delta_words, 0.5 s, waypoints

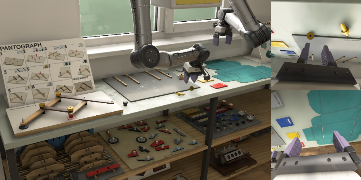R 549 410 1808, 0 100 0, 87 0 50, 94. L 298 530 1462, -14 93 35, -94 -1 -35, 37. Base. Camera 600, 1 38 93, 100 -2 0

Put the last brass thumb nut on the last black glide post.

R right 0 L right 18 down 16 away 7 tipaway 4 ccw 8 tipleft 1 B500500500
